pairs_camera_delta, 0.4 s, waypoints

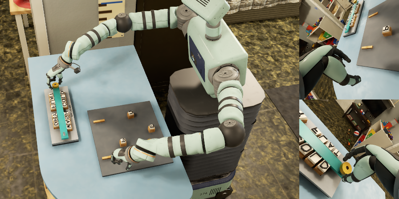R -438 -68 1754, -8 69 72, -94 18 -29, 17, tips 2 19 105, 25 59 106, 5 38 58. L -108 247 1423, -8 69 72, 90 36 -25, 27, tips 12 -12 104, 13 -67 105, 5 -36 62. Base. Camera 1308, 8 -69 -72

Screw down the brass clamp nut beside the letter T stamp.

R: position x=+0 y=+0 z=+0 grip=-17 thumb thumb_x=+4 thumb_y=+16 thumb_z=-2 index index_x=-2 index_y=-16 index_z=-3 middle middle_x=+0 middle_y=+0 middle_z=-1 | L: position x=+0 y=+0 z=+0 thumb thumb_x=+0 thumb_y=+0 thumb_z=+0 index index_x=+0 index_y=+0 index_z=+0 middle middle_x=+0 middle_y=+0 middle_z=+0 | base forward=+0 left=+0 turn_left=+0.0
